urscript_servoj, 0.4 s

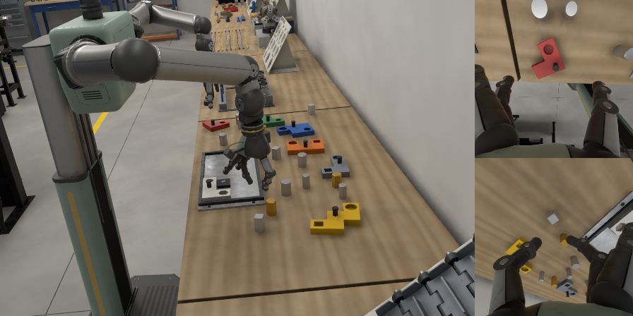R joints 108 52 -121 97 -72 9 -2, 534 -347 154, 0 0 -100, -72 69 0, 40, tips 0 -30 145, 23 102 129, 0 28 146, -23 99 133. L joints 49 96 -60 126 -77 -3 -147, 328 462 137, 1 -1 -100, 4 -100 1, 126, tips 0 76 145, 23 -102 129, 0 -74 147, -23 -102 129. Torso joints 823. Base. Camera 591 -1497 772, -8 90 -42, 99 5 -9
servoj([1.8854, 0.9068, -2.1105, 1.6990, -1.2549, 0.1540, -0.0386]) # right
rq_move(174) # right
set_thumb([0.000, -0.030, 0.145]) # right
set_index([0.023, 0.102, 0.129]) # right
set_middle([0.000, 0.028, 0.146]) # right
set_ring([-0.023, 0.099, 0.133]) # right
servoj([0.8552, 1.6792, -1.0552, 2.1995, -1.3505, -0.0555, -2.5641]) # left
rq_move(0) # left
set_thumb([0.000, 0.076, 0.145]) # left
set_index([0.023, -0.102, 0.129]) # left
set_middle([0.000, -0.074, 0.147]) # left
set_ring([-0.023, -0.102, 0.129]) # left
set_torso([0.823])
set_base([0.000, 0.000, 0.0000])

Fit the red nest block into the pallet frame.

servoj([1.8878, 0.9071, -2.1097, 1.7000, -1.2574, 0.1555, -0.0382]) # right
set_thumb([0.000, -0.029, 0.144]) # right
set_index([0.023, 0.102, 0.130]) # right
set_ring([-0.023, 0.103, 0.129]) # right
servoj([0.8594, 1.6454, -1.0724, 2.2034, -1.3733, -0.0851, -2.5789]) # left
set_index([0.023, -0.103, 0.129]) # left
set_ring([-0.023, -0.103, 0.129]) # left
set_torso([0.822])
